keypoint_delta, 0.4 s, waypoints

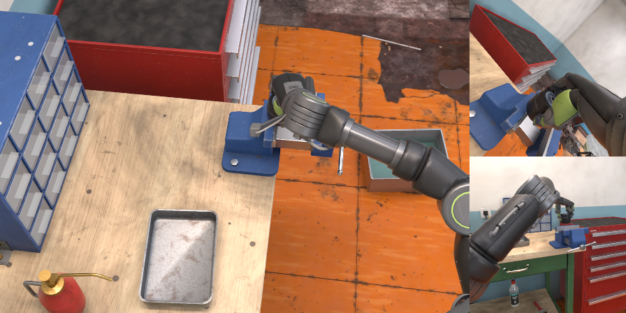R 71 973 770, -3 97 23, -10 -24 97, 54, tips 16 11 114, 26 83 114, 6 77 114, -12 48 55, -26 46 51. Camera 2057, -2 83 55, 100 3 0

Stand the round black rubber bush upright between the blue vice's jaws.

R531508517501497512511505483t503533493i499489500m500486496r500499500l500500500
